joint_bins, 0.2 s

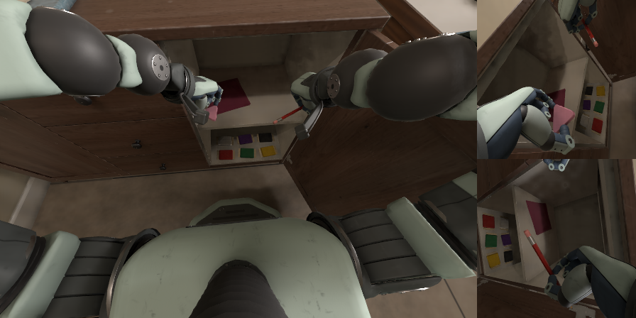R joints 163 40 62 141 72 -9 -25, 389 -198 652, 15 -38 -91, 93 38 0, 0, tips 15 30 91, 16 46 92, 5 37 56, -8 35 50. L joints 164 24 50 128 31 -15 -17, 395 39 648, 0 0 -100, -82 57 0, 23, tips 14 -14 91, 13 -64 91, 5 -37 57, -8 -35 51. Torso joints 253. Camera 113 -6 964, 42 -4 -91, -9 -100 0

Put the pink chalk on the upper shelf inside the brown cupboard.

129 128 129 127 129 126 127 1 128 128 128 128 128 128 128 128 128 128 128 128 129 128 129 127 129 126 128 64 128 128 128 128 128 128 128 128 128 128 128 128 121
